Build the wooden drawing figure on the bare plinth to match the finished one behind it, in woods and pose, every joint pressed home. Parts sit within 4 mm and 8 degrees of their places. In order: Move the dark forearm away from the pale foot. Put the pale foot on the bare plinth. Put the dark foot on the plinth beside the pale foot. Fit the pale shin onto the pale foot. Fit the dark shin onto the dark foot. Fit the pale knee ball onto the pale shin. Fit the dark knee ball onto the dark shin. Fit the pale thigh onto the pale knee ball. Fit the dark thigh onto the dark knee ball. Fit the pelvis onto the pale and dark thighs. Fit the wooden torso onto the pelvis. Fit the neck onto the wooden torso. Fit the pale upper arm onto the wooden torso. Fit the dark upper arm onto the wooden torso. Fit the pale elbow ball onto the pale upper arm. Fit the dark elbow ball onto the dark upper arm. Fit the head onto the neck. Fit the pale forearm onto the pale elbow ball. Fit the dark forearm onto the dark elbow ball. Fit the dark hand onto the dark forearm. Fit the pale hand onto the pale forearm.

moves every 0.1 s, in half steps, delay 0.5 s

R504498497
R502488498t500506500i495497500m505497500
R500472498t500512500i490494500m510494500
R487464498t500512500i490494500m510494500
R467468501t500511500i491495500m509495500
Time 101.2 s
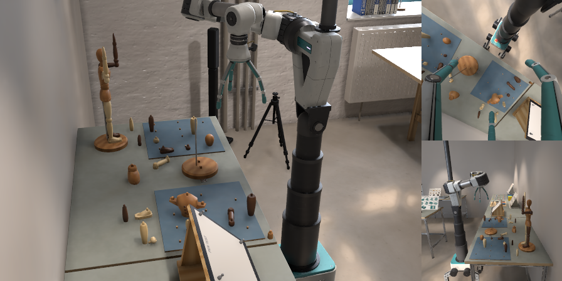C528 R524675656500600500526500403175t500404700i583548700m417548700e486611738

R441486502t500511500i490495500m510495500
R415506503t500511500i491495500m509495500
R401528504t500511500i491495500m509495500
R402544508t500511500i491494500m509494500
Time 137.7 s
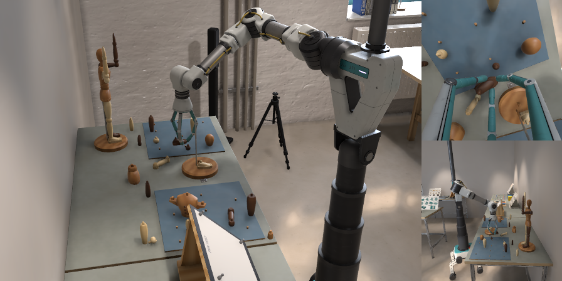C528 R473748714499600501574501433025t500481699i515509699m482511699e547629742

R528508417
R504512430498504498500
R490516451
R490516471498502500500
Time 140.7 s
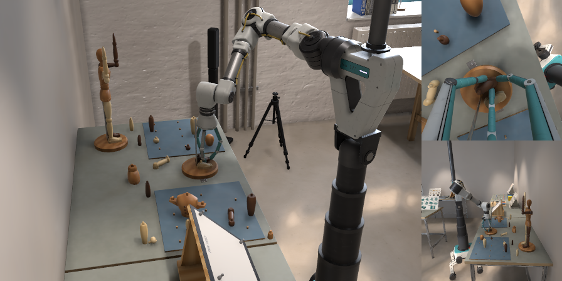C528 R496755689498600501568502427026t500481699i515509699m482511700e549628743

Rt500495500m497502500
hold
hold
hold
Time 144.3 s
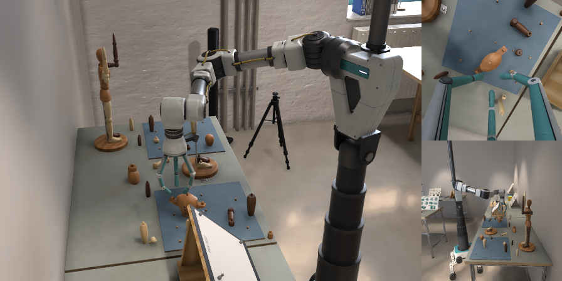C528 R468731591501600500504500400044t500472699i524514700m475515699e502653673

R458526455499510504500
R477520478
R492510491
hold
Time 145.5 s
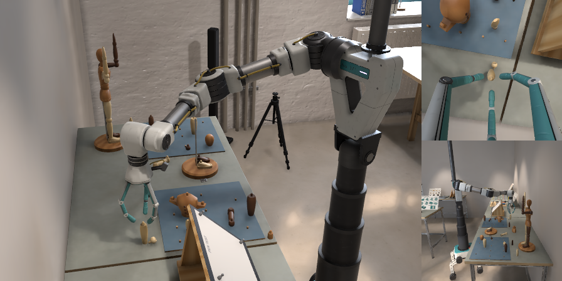C528 R446739566500600500485500401044t500472699i524514700m475515699e503656639

R504542501t500507498i490494497m510495497
R504534501t500501500i499500500m501500500
R504526501i502501501
R504516501t500497501
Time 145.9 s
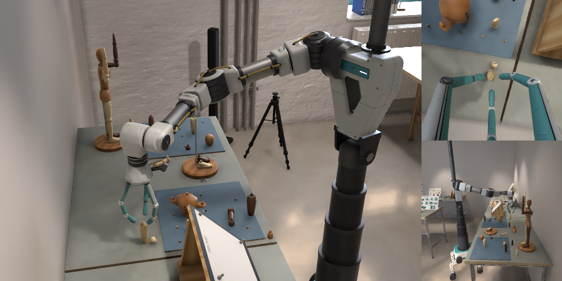C528 R446740566500600500485500401038t500475699i522513700m477513699e503656639

hold
Rt500499500
hold
hold
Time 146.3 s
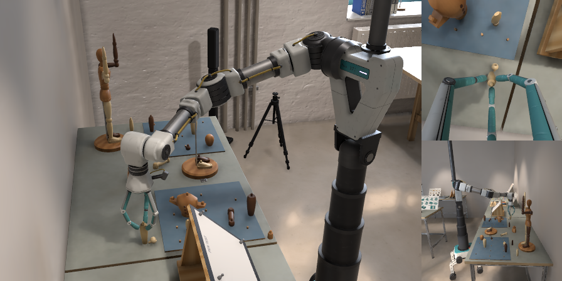C528 R446747567500600500485500401028t500479699i517510699m482510699e504659637

Rt500505500i495498500m504498500
hold
Rt500505500i495498500m504498500
Rt500505500i496497500m504497500
Ri496497500m504497500
Rt500501500i499499500m500499500
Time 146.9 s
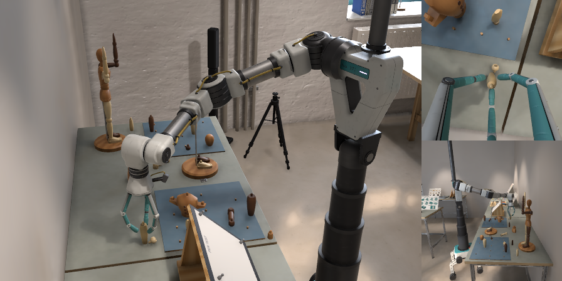C528 R446749567500600500485500401034t500476699i520511700m480512699e505660637

Rt500506498i492495497m508495497
Rt500512495i484491493m516491493
Rt500517494i479488491m521488491
hold
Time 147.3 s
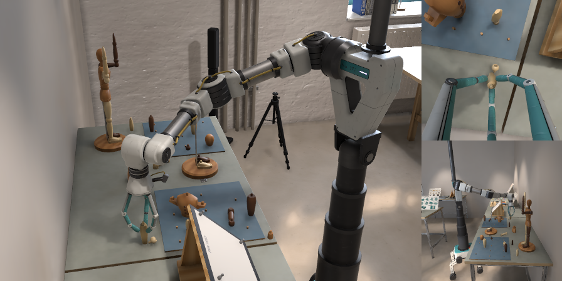C528 R446749567500600500485500401022t500483699i515509700m484509699e505660637

Rt500515495
hold
hold
R504472501
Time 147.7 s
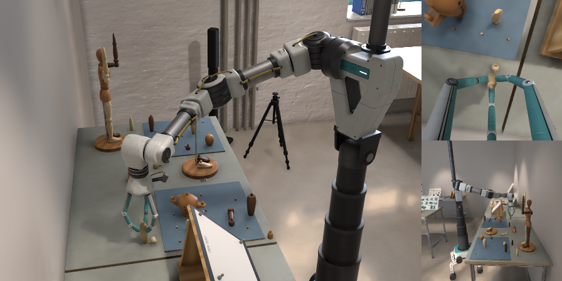C528 R446749567500600500485500401019t500484699i513508699m486508699e505660637

R507446507
R517422523
R530412545
R545416570e478466613
R555422589
R564436603
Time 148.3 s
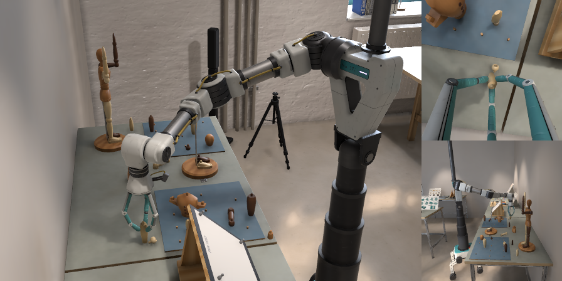C528 R446747567500600500485500401018t500485699i513508699m486509699e505660637

R567448609
R568458613
R568464615
R569472619
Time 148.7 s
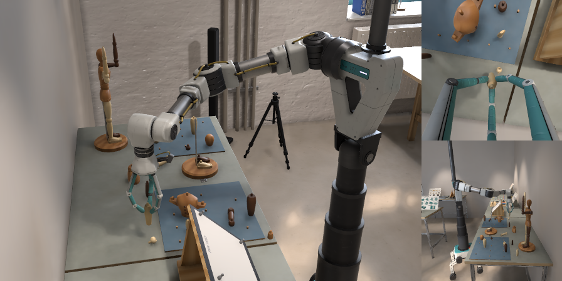C528 R451733575499600500485500401018t500485699i513508699m486509699e501655650

R567474619500500498500
R565480619e547474629
R565484619e551466622
R563488620
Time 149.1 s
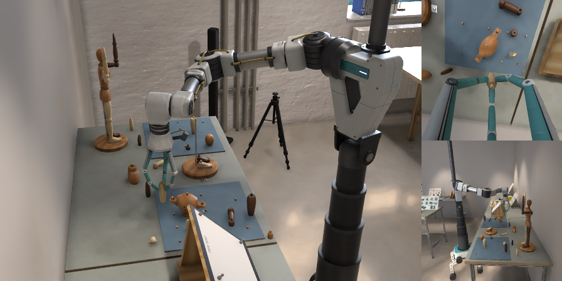C528 R462725594499600499485499401018t500485699i513508699m486509699e501651675

R562490622
R558494623500500498500
R556498625
R552504626
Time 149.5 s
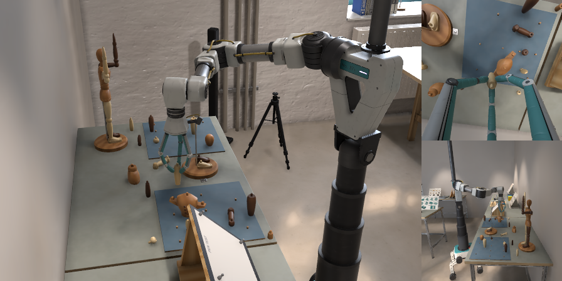C528 R473721614499600499485499401018t500485699i513508699m486509699e508648697

R548510627
R540516627
R532524626
R518534619
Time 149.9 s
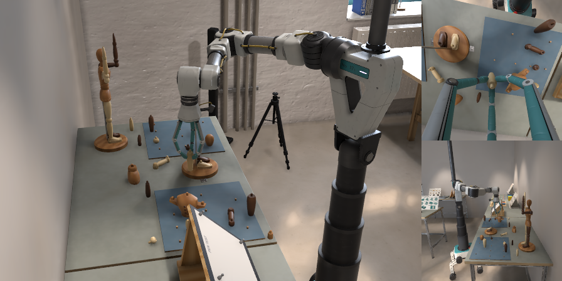C528 R483720636499600499485498401018t500485699i513508699m486509699e519642718

R505544605
R493548575
R487546546
R490532520
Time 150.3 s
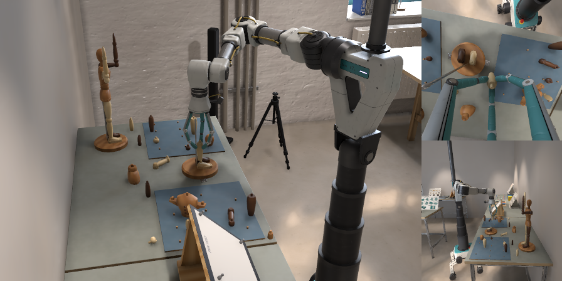C528 R491723660500600498485498401018t500485699i513508699m486509699e540632737

hold
Rt500514496i479488491m520489492
hold
hold
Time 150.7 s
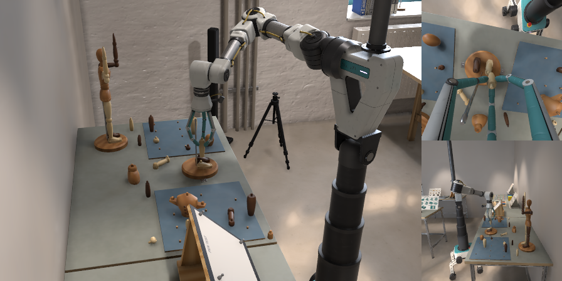C528 R491731675500600498485498401018t500485699i513508699m486509699e547628742

hold
hold
R504498497
hold
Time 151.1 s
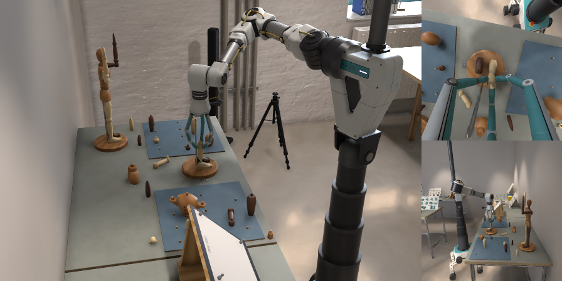C528 R490733676500600498485499401018t500485699i513508699m486509699e547628742

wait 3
R504500499498500500500
R504504499496500503500
R504508499
R504510499
R504512499
R504512499
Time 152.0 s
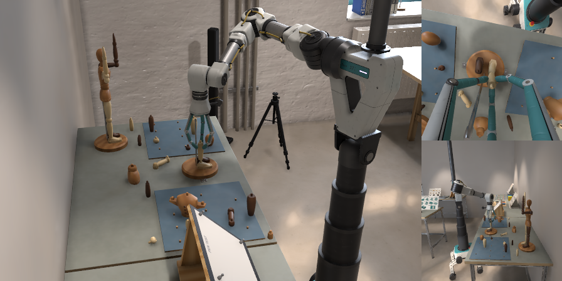C528 R490734676500600498485498401018t500485699i513508699m486509699e547628742

R504512497
R504512497
R502512498
R504512499
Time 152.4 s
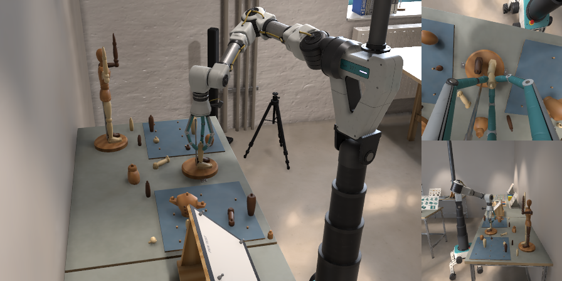C528 R490735676499600497485497401018t500485699i513508699m486509699e547628742

R504516501
R504518499
R502498500
R502496498
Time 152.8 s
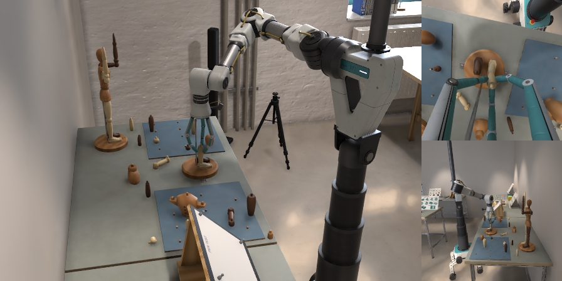C528 R490738676499600497485497401018t500485699i513508699m486509699e547629742

Rt500515494i481488492m520488492
hold
R504498499
hold
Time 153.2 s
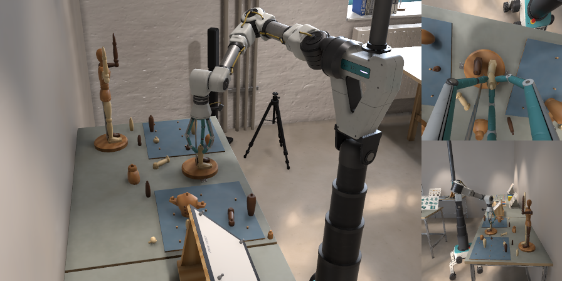C528 R490738676499600497485497401018t500485699i513508699m486508699e546629742

R504498499t500509497i489494496m511494496
Rt500501500i499499500m501499500
Rt500499500i501500500m499500500
Rt500499500i501501500m499501500
Rt500498500i501501500m499501500
Rt500498500i502501500m498501500
